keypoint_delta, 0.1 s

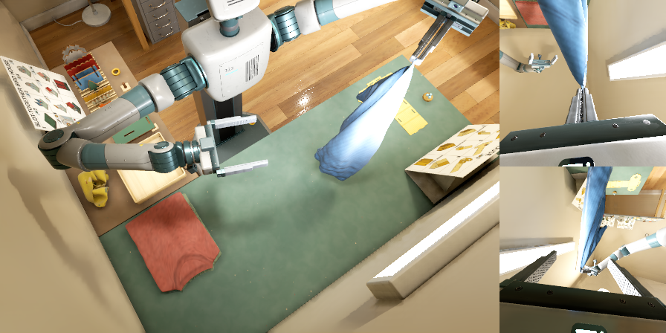R 29 854 400, 98 5 22, -22 0 98, 128. L 395 636 513, -61 24 -76, 78 -1 -63, 3. Base. Camera 1452, 1 94 35, 100 -1 0

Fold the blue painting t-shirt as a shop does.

R500500500 L487455501507482491499481495 B500500500
